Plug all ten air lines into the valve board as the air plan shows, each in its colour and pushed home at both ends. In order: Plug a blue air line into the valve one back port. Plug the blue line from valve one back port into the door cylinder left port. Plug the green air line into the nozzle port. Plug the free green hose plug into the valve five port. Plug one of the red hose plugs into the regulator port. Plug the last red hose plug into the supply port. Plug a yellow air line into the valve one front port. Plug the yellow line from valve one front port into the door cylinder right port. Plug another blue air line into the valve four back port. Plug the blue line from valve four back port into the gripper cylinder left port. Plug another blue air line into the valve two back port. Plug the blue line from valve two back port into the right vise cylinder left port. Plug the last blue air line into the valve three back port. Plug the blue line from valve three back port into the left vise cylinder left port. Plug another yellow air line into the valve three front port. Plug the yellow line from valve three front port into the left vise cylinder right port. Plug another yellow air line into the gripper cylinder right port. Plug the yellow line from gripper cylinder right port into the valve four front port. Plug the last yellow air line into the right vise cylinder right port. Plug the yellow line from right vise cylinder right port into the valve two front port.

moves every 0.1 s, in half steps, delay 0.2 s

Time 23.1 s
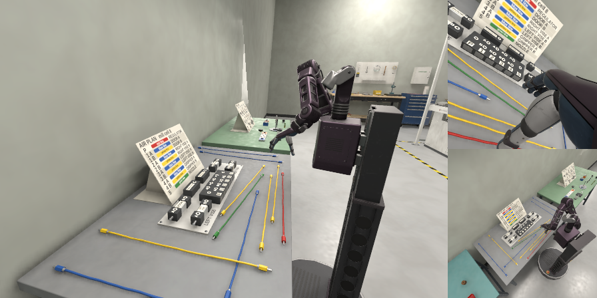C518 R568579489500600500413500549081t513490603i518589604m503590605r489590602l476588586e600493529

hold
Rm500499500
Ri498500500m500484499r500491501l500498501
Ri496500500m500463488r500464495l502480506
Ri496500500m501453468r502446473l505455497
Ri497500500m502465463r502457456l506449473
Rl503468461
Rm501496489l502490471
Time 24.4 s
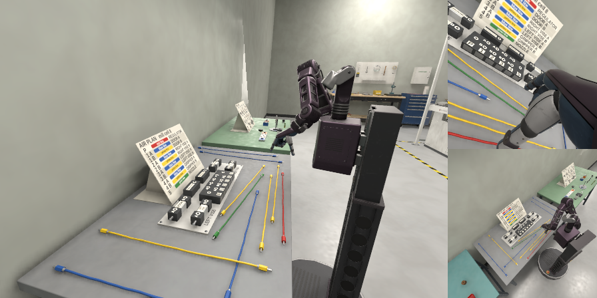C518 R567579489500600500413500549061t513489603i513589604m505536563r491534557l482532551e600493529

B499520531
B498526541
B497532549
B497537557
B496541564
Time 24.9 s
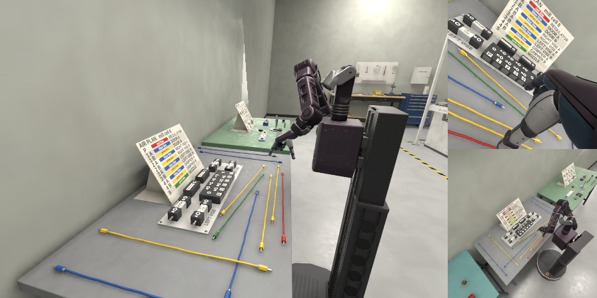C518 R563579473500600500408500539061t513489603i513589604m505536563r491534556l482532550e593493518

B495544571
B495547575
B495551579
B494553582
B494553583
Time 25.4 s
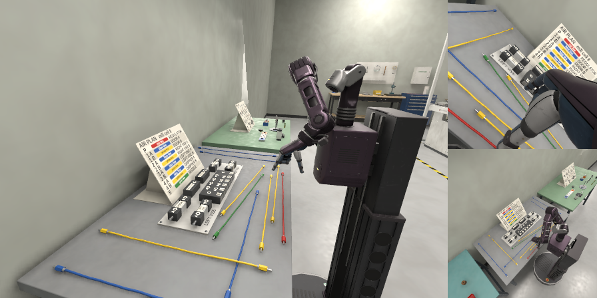C518 R560579433500600500401500515061t513489603i513589604m505536563r491534556l482532550e578493486

B494552582
B494550580
B495548577
B496546571
B496542564
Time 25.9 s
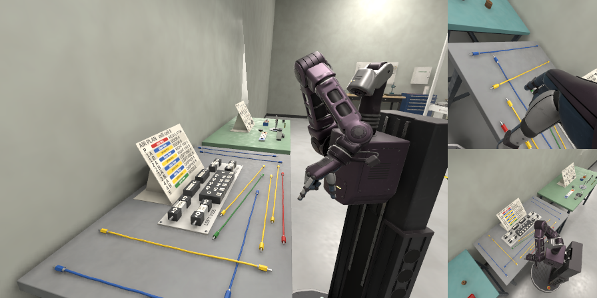C518 R570579386500600500401500485061t513489603i513589604m505536563r491534556l482532550e571493443

B496537558
B497532551
B498527543
B499521533
B499514523
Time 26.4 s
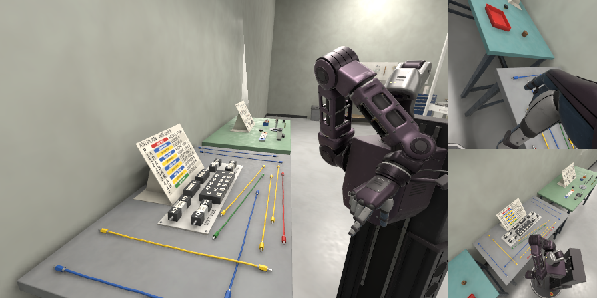C518 R586579355500600500407500464061t513489603i513589604m505536563r491534556l482532550e575493408

B499507512
hold
hold
hold
hold
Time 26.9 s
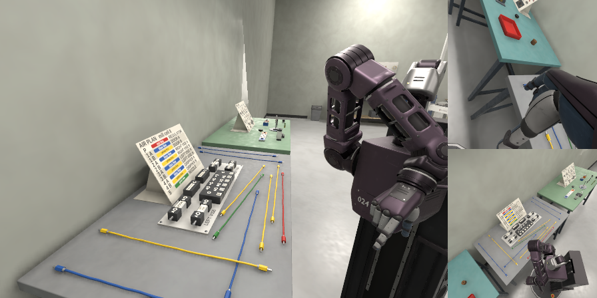C518 R591579348500600500409500458061t513489603i513589604m505536563r491534556l482532550e578493398

hold
hold
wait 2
R499500497498502499500
R497498497495510496500
R494496494490520491500
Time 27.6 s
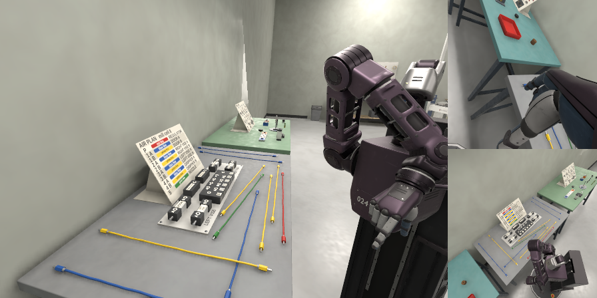C518 R591579348500600500409500458061t513489603i513589604m505536563r491534556l482532550e578493398

R489494490484530484500
R483492488480540479500
R477490486473552472500
R470488482468564468500
R464486482465576465500
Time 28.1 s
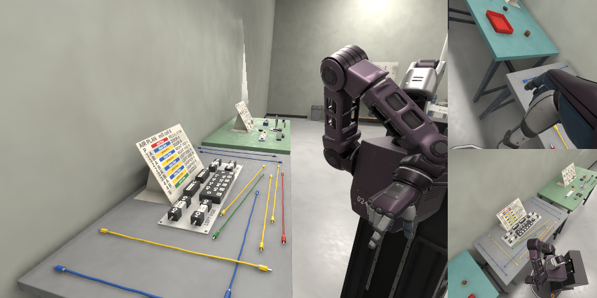C518 R589578346508599489403506476061t513489603i513589604m505536563r491534556l482532550e575494400

R456484481463586460500
R447482482461594458500
R438482484460604455500
R430484490459612453500
R422486493458622448500
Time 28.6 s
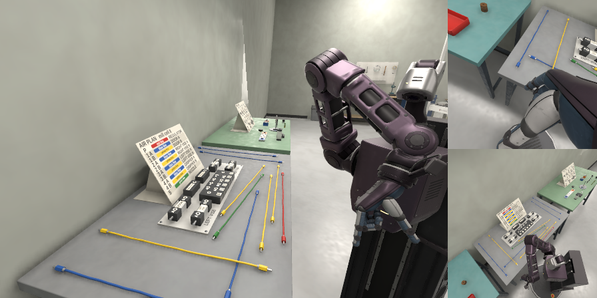C518 R580574341518585451413537533061t513489603i513589604m505536563r491534556l482532550e567495406

R417490502461628445500e453520541
R413494509464634442500e450524543
R410500517467636441500e453526546
R410504523469640439500e457526547
R412510530473642436500e459530548
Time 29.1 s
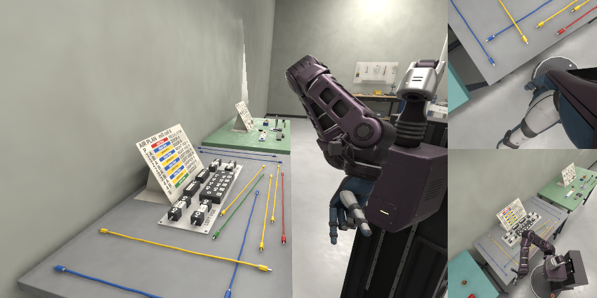C518 R559570339481562424498577563061t513489603i513589604m505536563r491534556l482532550e556499415

R417514534477640436500e463530549
R422520538480638434500e465532549
R428522539481632435500e467532548
R432524539484630434500e472534548
R437524538486624434500e474534546
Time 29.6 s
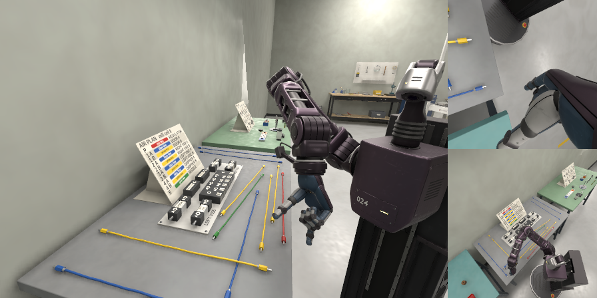C518 R537573348442571460579560492061t513489603i513589604m505536563r491534556l482532550e546507427

R442524536487616437500e477532543
R447522533488606439500e481530540
R452522531490600442500e484530537
R455520527490588448500e489526534
R460518525490580453500e490524530
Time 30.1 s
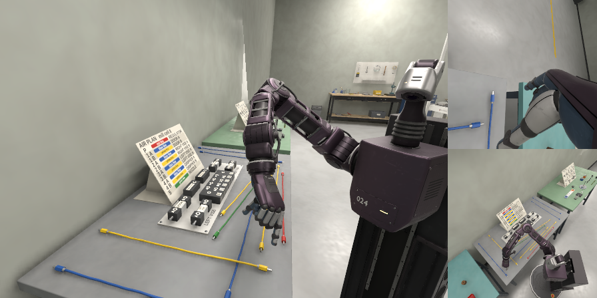C518 R522580359471596500548514413061t513489603i513589604m505536563r491534556l482532550e540515438

R465516522492568460500e493520527
R470514520492556466500e492520523
R476510515494544473500e496516520
R482506511496532480500
R489504507497520489500
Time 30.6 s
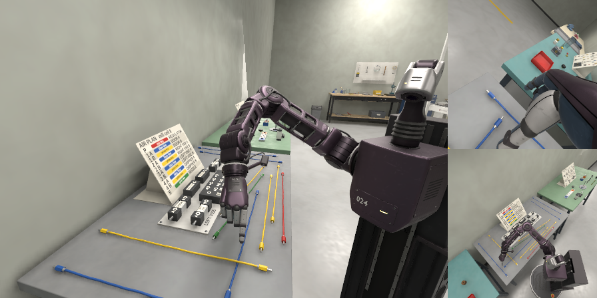C518 R513585365510599499488500401061t513489603i513589604m505536563r491534556l482532550e537520445

R497502503499510496500
hold
hold
hold
hold
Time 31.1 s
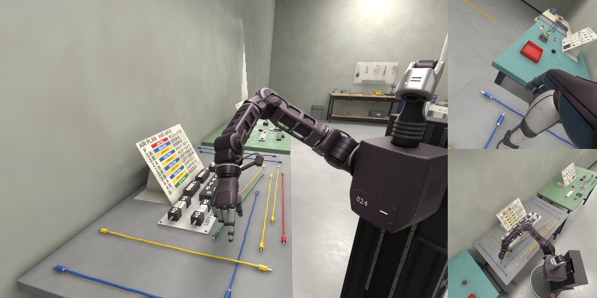C518 R510586367520598494471500404061t513489603i513589604m505536563r491534556l482532550e537522446

hold
R505498497
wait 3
R505510491t500507501i500493501
R506526481t500511498i500489497
R509548467t500511495i500486491
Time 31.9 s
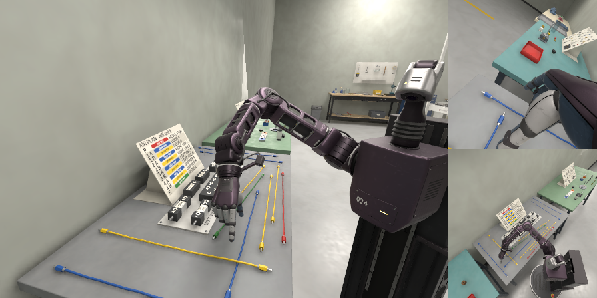C518 R510586366520598494471500404061t513489603i513589604m505536563r491534556l482532550e537522446

R510566457t500512489i500488487
R510578451t500511488i500490490
R511582447t501512491i501490495
R511582447t501510496i501490499
R511580447t501511499i501489500
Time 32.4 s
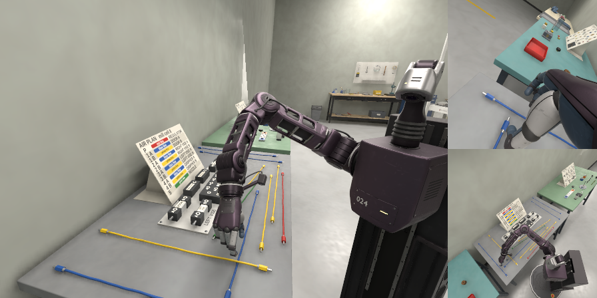C518 R512598359520598494472500404033t513507595i513569593m505536563r491534556l482532550e533526437

R512580449t500504499i500498499m500500499r500500499
R512574451t501511497i502491496m500500498r500500498l501501498
R511558461t500504500i500498500m500501500r500500499l501500500
R507540473t500502499i501492498m500500499l501500499
R504520487t501511495i503485493m500500498r500500498l500500498
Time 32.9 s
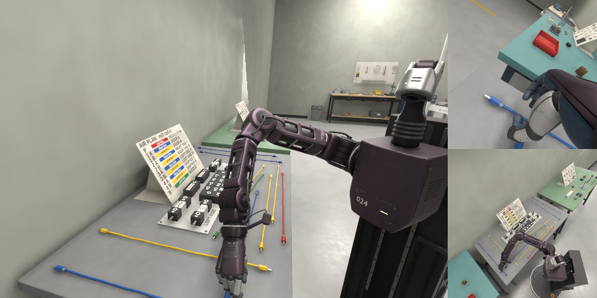C518 R514618346520598494472500404013t514521590i514557590m505537562r491534555l482533550e529537422

R504508495t500499501i500500501m500500501r500500501l500500501
Rt500498502i499507504l500500501
Ri498510505m500500502
R503498499
R505502497500498500500
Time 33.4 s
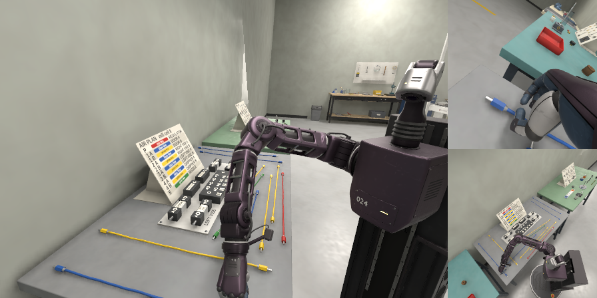C518 R515624343520598494472500404005t515526589i515551590m505537562r491534555l482533550e528541418

R511512493
R514526490500496500500
R517538487500494500500
R516540489
R513536492
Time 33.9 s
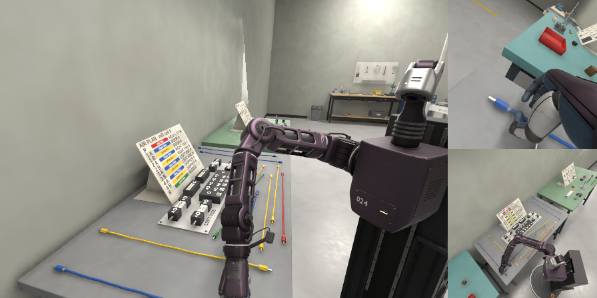C518 R516626342520598494473500404009t514524590i515555592m505537562r491534556l482533550e528543417

R508524496499498502500
R504514499
R503506499
hold
hold
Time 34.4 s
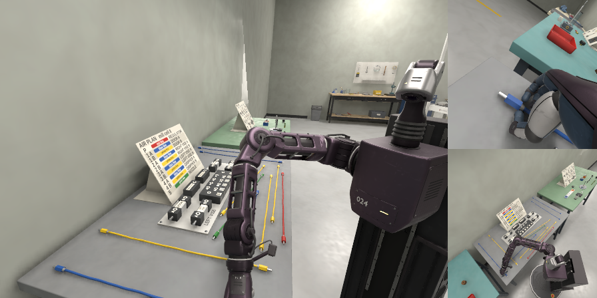C518 R518634340520598495476500403009t514524590i515555592m505537562r491534556l482533550e527549415

hold
R503500499
R502502501t500505500i500495500
hold
Ri501495500
R503500499t500498500i500499500
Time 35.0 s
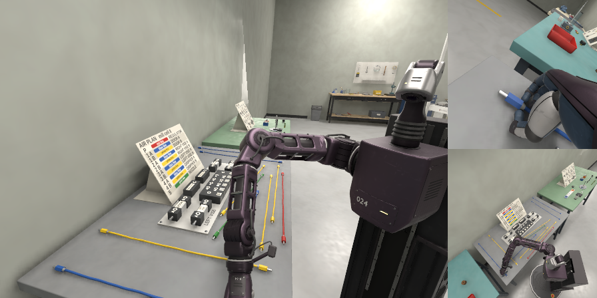C518 R518634340520598495476499403006t514526590i515553592m505537562r491534556l482533550e527550414

Rt501501499i501497498m500500499r500500499
Rt501505497i501493496m500500497r500500497l500500498
Rt501504498i501495498l501500498
Rm500500497
Rm500500497r500500498l501501498
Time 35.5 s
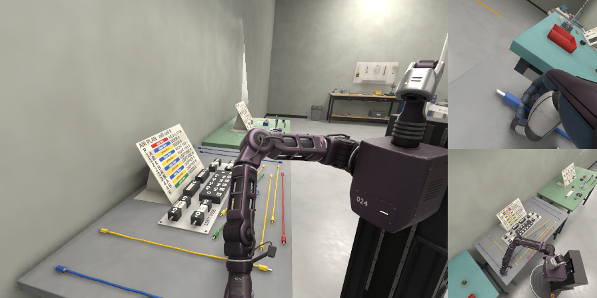C518 R518635340520598495476500403000t515529589i516547590m505537560r491534554l482533549e527550415

Rr500500498l500500498
Rt500503499i500497499m500500497r500500498l500500498
Rr500500498l500500498
R503496499t500506498i501494498m500500498r500500498
R503492499t501510496i502491496m500501498r500501498
R501484503t501511495i502491495r500501498l500501499
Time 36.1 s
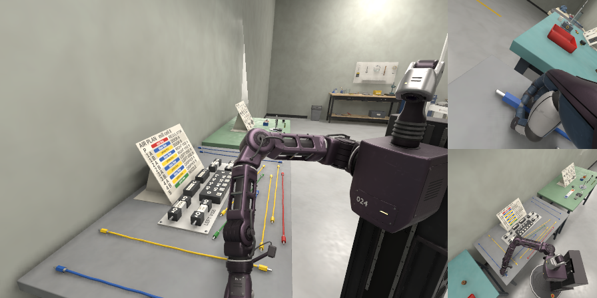C518 R518635340520598495476500403000t515529589i516547590m505537556r492534551l482533546e527550415

R499470508497498501500i501490495l500501499
R495456528492494504500m500500499l500501499
R489446553485488508500r500501499l500501499
R481440576480484510500t502511495e494508628
R476440593477482513500t502513493i502488493e502526652
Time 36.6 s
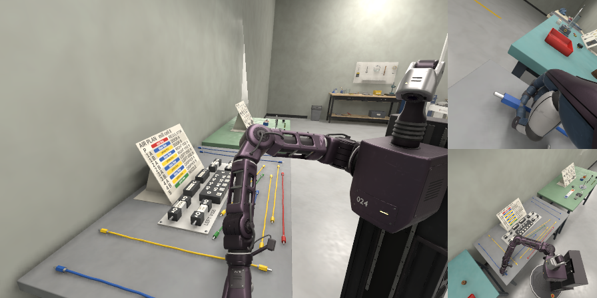C518 R518629342519598493477497403000t514530589i516546591m505538554r492535548l482534544e527547419

R473446601475482517500t503516491i503486491r500501499
R474450605477482520500t503518489i503484489
R475454608480484521500t504520487i504482486
R476460610484486524500t504522485i504480484
R476466612485490527500t504523484
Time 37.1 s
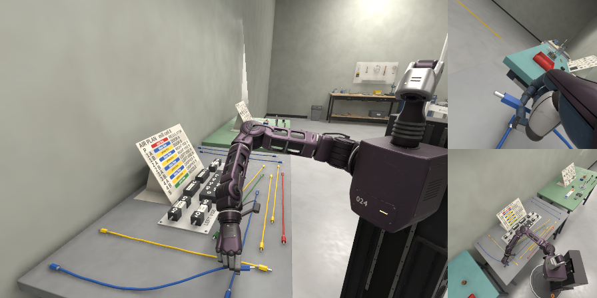C518 R511616364509597476493477403000t514531590i516545591m505537553r492536547l482535543e529551452

R478474613489494528500
R480482613492498531500
R482488612497502535500i505479483
R482494612501506536500
R481496614503510535500
